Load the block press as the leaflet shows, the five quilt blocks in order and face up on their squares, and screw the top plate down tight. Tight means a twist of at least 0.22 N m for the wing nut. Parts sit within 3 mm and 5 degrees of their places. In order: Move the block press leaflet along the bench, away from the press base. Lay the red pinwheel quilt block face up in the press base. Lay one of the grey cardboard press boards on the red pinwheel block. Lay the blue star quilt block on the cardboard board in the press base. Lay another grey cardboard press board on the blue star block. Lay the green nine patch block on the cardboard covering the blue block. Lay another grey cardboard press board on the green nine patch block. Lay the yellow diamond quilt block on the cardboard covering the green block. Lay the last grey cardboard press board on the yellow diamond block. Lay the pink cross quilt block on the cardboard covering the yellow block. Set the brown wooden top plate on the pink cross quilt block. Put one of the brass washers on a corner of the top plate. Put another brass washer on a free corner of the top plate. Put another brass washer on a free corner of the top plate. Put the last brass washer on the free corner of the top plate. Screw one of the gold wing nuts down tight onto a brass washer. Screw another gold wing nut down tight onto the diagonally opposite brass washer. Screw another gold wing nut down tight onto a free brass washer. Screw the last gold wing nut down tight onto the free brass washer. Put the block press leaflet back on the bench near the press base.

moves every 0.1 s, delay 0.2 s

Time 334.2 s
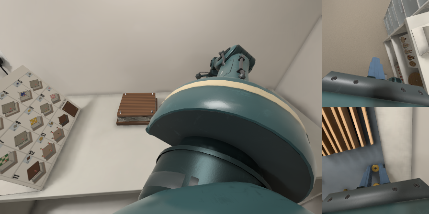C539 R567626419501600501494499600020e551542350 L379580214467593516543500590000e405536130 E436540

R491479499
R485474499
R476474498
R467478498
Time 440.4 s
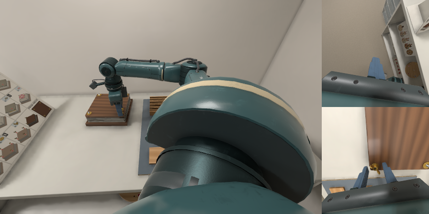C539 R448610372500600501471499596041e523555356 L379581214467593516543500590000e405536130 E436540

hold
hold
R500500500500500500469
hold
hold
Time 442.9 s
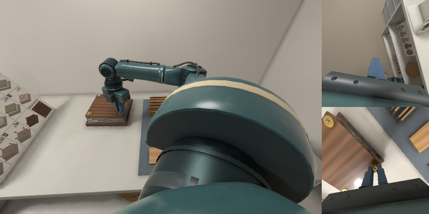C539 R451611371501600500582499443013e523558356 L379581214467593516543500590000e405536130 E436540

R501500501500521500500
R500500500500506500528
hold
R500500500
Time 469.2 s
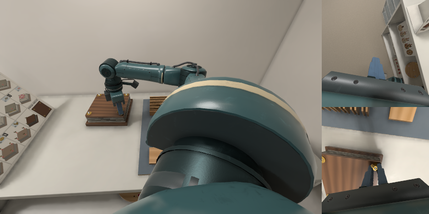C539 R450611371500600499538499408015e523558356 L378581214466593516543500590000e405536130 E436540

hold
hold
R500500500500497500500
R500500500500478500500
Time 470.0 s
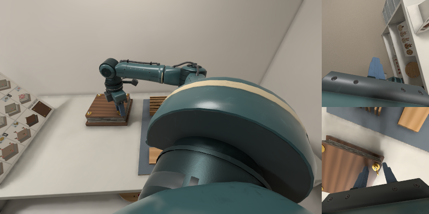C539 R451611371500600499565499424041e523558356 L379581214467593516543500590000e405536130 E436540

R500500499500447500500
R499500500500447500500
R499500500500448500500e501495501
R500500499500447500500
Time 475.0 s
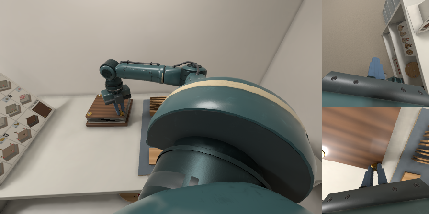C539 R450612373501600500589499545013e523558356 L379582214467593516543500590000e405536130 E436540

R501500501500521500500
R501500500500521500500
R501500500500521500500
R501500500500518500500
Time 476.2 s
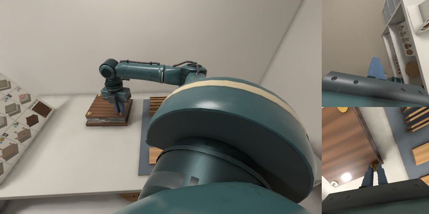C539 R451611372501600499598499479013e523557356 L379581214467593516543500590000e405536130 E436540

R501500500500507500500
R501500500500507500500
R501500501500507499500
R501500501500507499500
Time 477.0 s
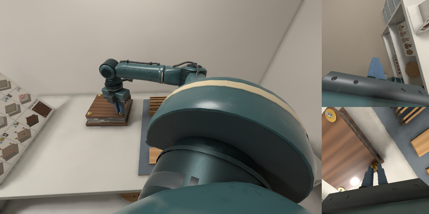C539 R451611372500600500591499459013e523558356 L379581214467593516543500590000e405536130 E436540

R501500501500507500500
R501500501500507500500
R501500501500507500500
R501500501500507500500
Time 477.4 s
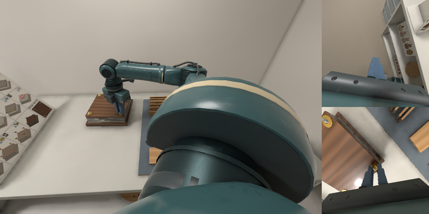C539 R451611371500600499586500449013e523558356 L379581214467593516543500590000e405536130 E436540

R501500501500507499500
R501500501500507499500
R501499501500507500500
R501499501500507500500
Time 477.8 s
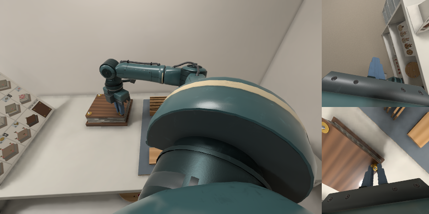C539 R451611371500600499581499441013e523558356 L379581214467593516543500590000e405536130 E436540

R501499501500507500500
R501499501501507500500
R501499501501507500500
R501499501500507500500
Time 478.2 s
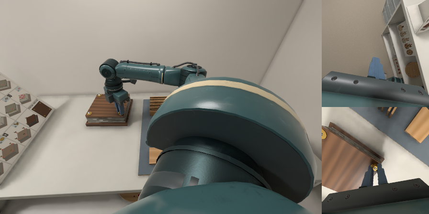C539 R451611371500600499574499433013e523558355 L379581214467593516543500590000e405536130 E436540

R501499501500507500500
R501499501500507500500
R501499501500507500500
R501499501500508500500
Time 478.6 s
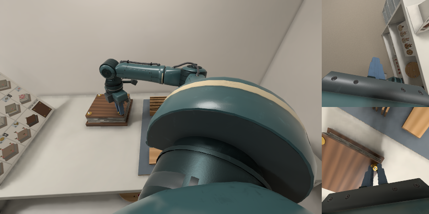C539 R451611371500600499567499426013e523558355 L379581214467593516543500590000e405536130 E436540

R500500500500498500500
hold
hold
hold
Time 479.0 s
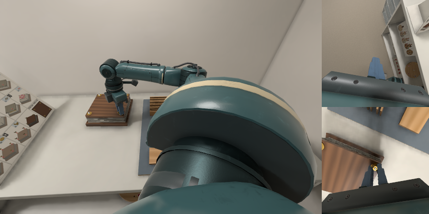C539 R451611371500600499562499422013e523559355 L379581214467593516543500590000e405536130 E436540

hold
R500500500500500500494
R500500500500500500494
R500500500500500500494
hold
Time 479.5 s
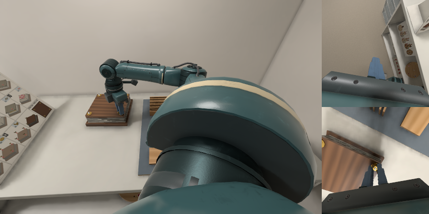C539 R451611371500600499564499423012e523559355 L379581214467593516543500590000e405536130 E436540

hold
R500500500500503500500
R500500500500505500500
R500500500500505500500
R500500500500505500500
R500500500500506500500
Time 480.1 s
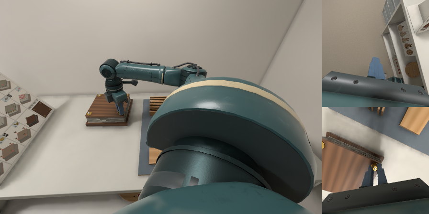C539 R451611371500600499561499421012e523559355 L379581214467593516543500590000e405536130 E436540

R500500500500506500500
R500500500500504500500
R500500500500503500500
hold
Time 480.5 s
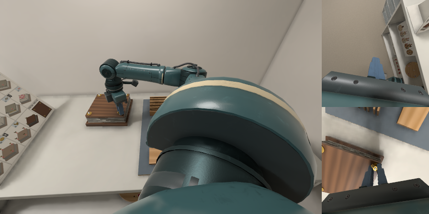C539 R451611371500600499555499417012e523559355 L379581214467593516543500590000e405536130 E436540

R500501500500502500500
R500501500500502500500
R500501500500503500500
R500500500500504500500
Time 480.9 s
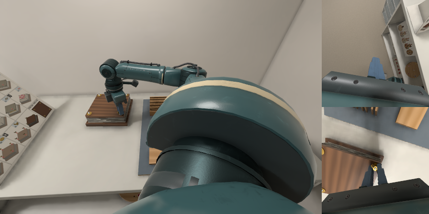C539 R451611371500600499553499415012e523559355 L378581214467593516543500590000e405536130 E436540

R500500500500504500500
R500500500500504500500
R500500500500503500500
R500500500500502500500
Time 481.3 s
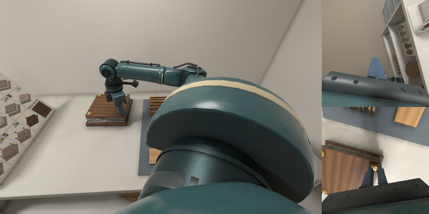C539 R451611371500600499549499413012e523559355 L379581214467593516543500590000e405536130 E436540

R500500500500502500500
R500500500500502500500
R500500500500503500500
R500500500500504500500
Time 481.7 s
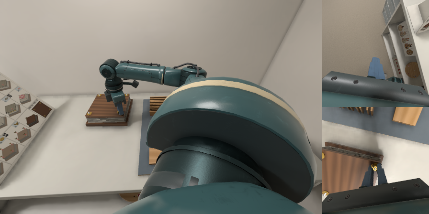C539 R451611371500600499546499411012e523559355 L379581214467593516543500590000e405536130 E436540

R500501500500505500500
R500501500500506500500
R500501500500506500500
R500501500500506500500
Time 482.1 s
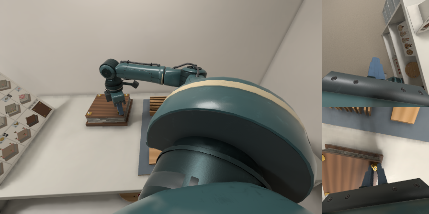C539 R451612371500600499541499409012e523559355 L379581214467593516543500590000e405536130 E436540

R500500500500506500500
R500500500500506500500
R500500500500505500500
R500500500500505500500
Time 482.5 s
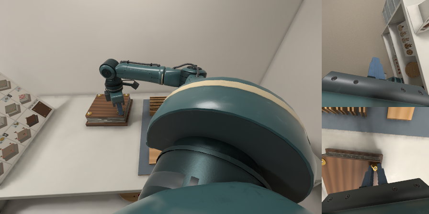C539 R450611371500600499533499406012e523559355 L379581214467593516543500590000e405536130 E436540

R500500500500506500500
R500500500500506500500
R500500500500506500500
R500500500500506500500
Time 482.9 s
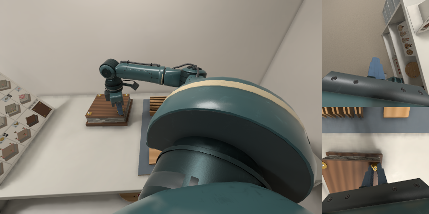C539 R450611371500600499526499404012e523559355 L379581214467593516543500590000e405536130 E436540

R500500500500506500500
R500500500500506500500
R500500500500506500500
R500500500500506500500
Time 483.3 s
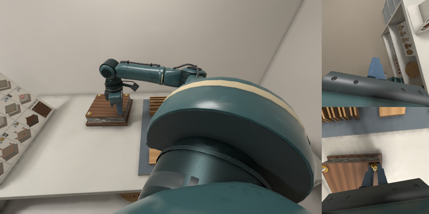C539 R450611370500600499518499402012e523560355 L379581214467593516543500590000e405536130 E436540

R500500500500505500500
hold
hold
R500500500500501500529
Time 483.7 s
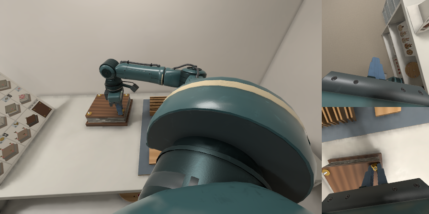C539 R450611370499600499511499401012e523560355 L379581214467593516543500590000e405536130 E436540

hold
R500500500500500500500
hold
hold
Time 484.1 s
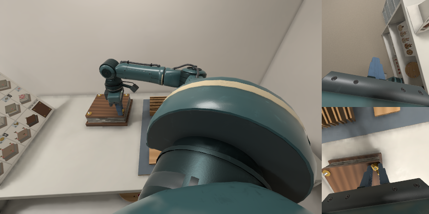C539 R450612370499600499509499400023e523560355 L379581214467593516543500590000e405536130 E436540

hold
R500500500500494500500
R500500500500474500500
R500500500500456500500
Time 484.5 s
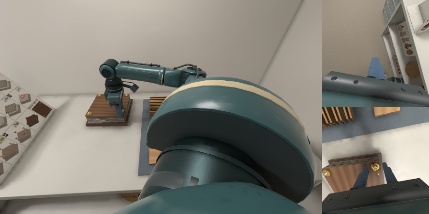C539 R450612370499600499510499400041e523560355 L379581214467593516543500590000e405536130 E436540

R500500500500448500500
R500500500500447500500
R500500500500447500500e501494501
R500500500500447500500
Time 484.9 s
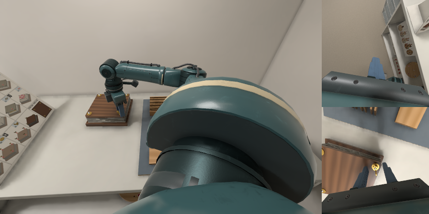C539 R451612371500600499560499420041e523559355 L379581214467593516543500590000e405536130 E436540

R500500500500447500500
R500500500500447500500
R500500500500448500500
R500500500500448500500
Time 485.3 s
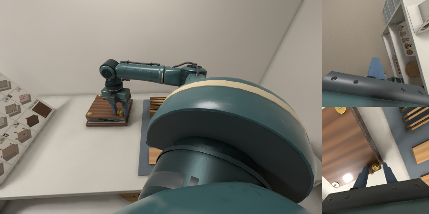C539 R451612372501600499599499486041e523558356 L378581214467593516543500590000e405536130 E436540

R500500500500447500500
R500500500500447500500
R500500500500447500500
R500500500500447500500
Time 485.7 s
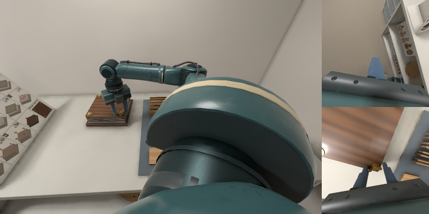C539 R450612373501600500580499560041e523558356 L379581214467593516543500590000e405536130 E436540

R500500500500447500500
R500500500500454500500
R500500500500474500500
R500500500500492500500
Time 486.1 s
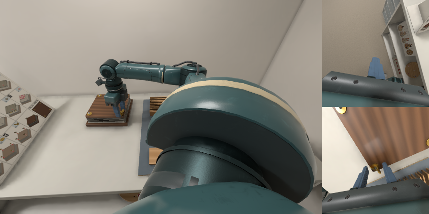C539 R449612373500600500514500599041e523557356 L379581214467593516543500590000e405536130 E436540

hold
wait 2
R500500500500500500460
hold
hold
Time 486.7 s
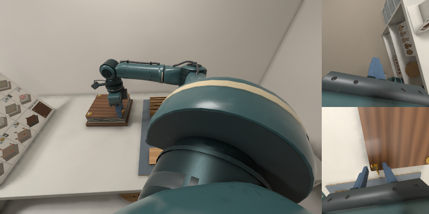C539 R449612372500600500491500600041e523557356 L379581214467593516543500590000e405536130 E436540

hold
hold
hold
hold
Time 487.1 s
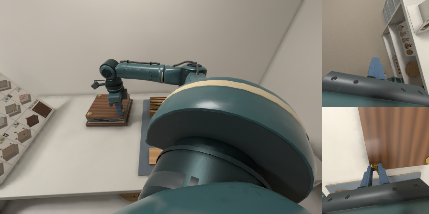C539 R449612372500600500491500600013e523557356 L379581214467593516543500590000e405536130 E436540

hold
R500500500500501500500
R500500500500504500500
R500500500500508500500
R501500500500510500500e500497501
R501500500500509499500
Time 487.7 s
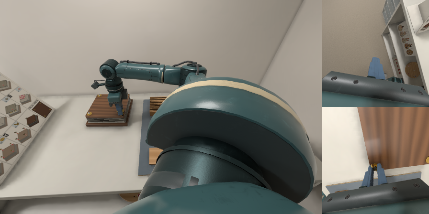C539 R449612372500600500492500600012e523557356 L379581214467593516543500590000e405536130 E436540

R501500500500507499500
R500500500500505500500
R500500500500504500500
R500500500500504500500
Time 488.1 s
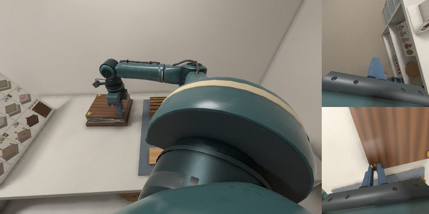C539 R449612373501600500504500600012e523556356 L379581214467593516543500590000e405536130 E436540

R501500500500504500500
R501500500500504500500
R501500500500503500500
R500500500500503500500
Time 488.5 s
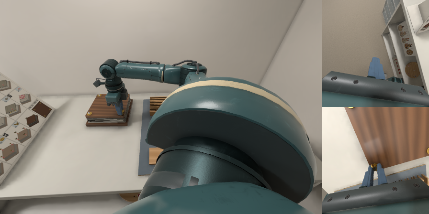C539 R449612373500600500510500600012e523556356 L379581214467593516543500590000e405536130 E436540

R500500500500504500500
R500500500500504500500
R501500500500504500500
R501500500500504500500
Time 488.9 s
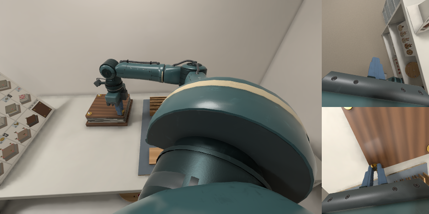C539 R449612373500600500514499599012e523557356 L379581214467593516543500590000e405536130 E436540

R500500500500507500500
R500500500500509500500
R500500500500510500500
R500500500500510500500
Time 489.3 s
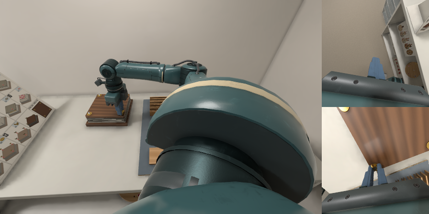C539 R449612373501600500520499598012e523557356 L379581214467593516543500590000e405536130 E436540

R500500500500510500500
R500500500500510500500
R500500500500510500500
R501500500500510500500
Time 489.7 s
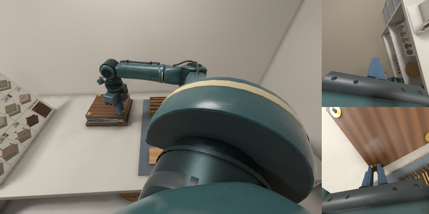C539 R449612373501600500534500594012e523557356 L379581214467593516543500590000e405536130 E436540

R501500500500510500500
R501500500500510500500
R501500500500510500500
R500500500500510500500
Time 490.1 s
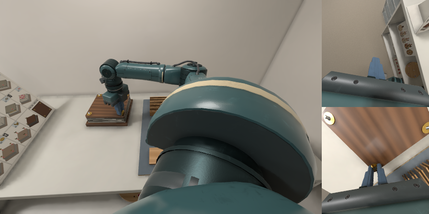C539 R449612373501600500546500589012e523557356 L379581214467593516543500590000e405536130 E436540

R500500500500510499500
R500500500500510500500
R500499501500510500500
R500499501500510500500
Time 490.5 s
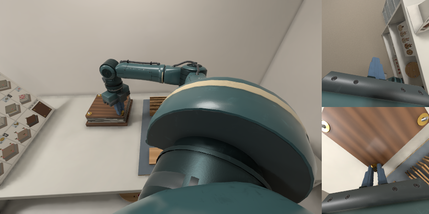C539 R449612373501600500558499581012e523557356 L378581214467593516543500590000e405536130 E436540

R500499501500510500500
R500499501500510500500
R500499500500510500500
R500499500500510500500
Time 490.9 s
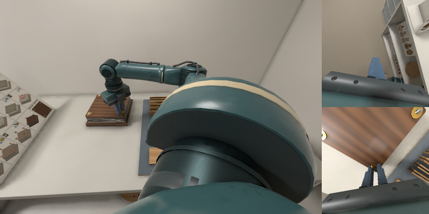C539 R450612373501600500569499573012e523558356 L379581214467593516543500590000e405536130 E436540

R500499500500510500500
R500499500500510500500
R500499500500510500500
R500500500500510500500
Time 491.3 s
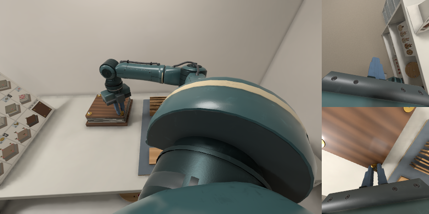C539 R450612373501600500578499562012e523558356 L379581214467593516543500590000e405536130 E436540

R500500500500510500500
R500500500500511500500
R500500500500511500500
R500500500500498500500
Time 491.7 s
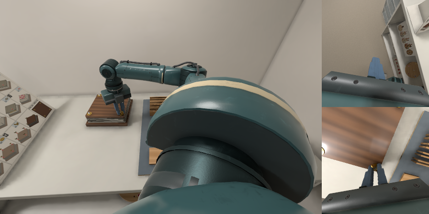C539 R450612373501600500586499551012e523558356 L379581214467593516543500590000e405536130 E436540

hold
hold
hold
hold
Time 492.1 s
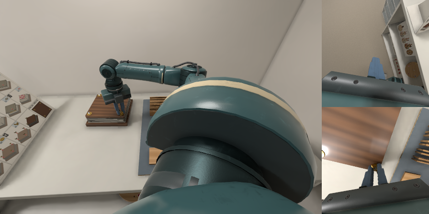C539 R450612373501600500587500549012e523558356 L379581214467593516543500590000e405536130 E436540

R500500500500501500500
R500500500500503500500
R500500500500504500500
R500500500500505500500
R500500500500506500500
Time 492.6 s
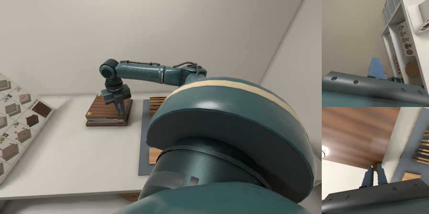C539 R450612373501600500588500547012e523558356 L379581214467593516543500590000e405536130 E436540

R500500500500505500500
R500500500500505500500
R500500499500505500500
R500500499500505500500
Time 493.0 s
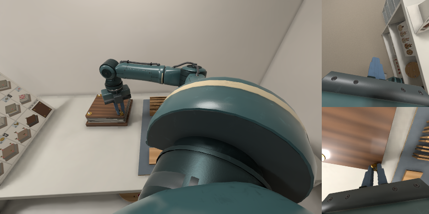C539 R450612373501600500591499542012e523558356 L379581214467593516543500590000e405536130 E436540

hold
R500500500500503500500
hold
R500500500500502500500
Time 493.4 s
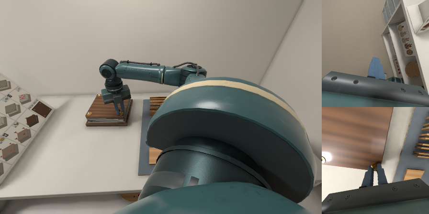C539 R450612372501600500593499537012e523558355 L379581214467593516543500590000e405536130 E436540

R500500500500502500500
R500500500500502500500
hold
hold
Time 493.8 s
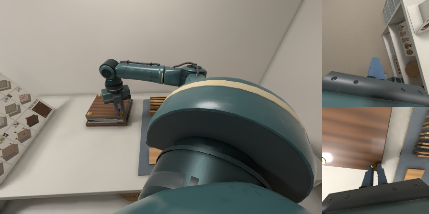C539 R450612372501600500593499536012e523558355 L379581214467593516543500590000e405536130 E436540

hold
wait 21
R500500500500502500500
R500500500500504500500
R500500500500505500500
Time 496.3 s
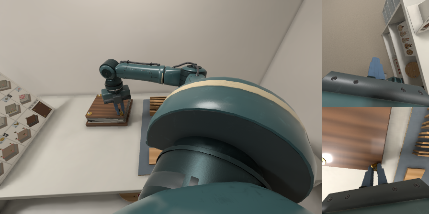C539 R450612372501600500594499535012e523558355 L379581214467593516543500590000e405536130 E436540

R500500500500505500500
R500500500500504500500
R500500500500503500500
R500500500500503500500
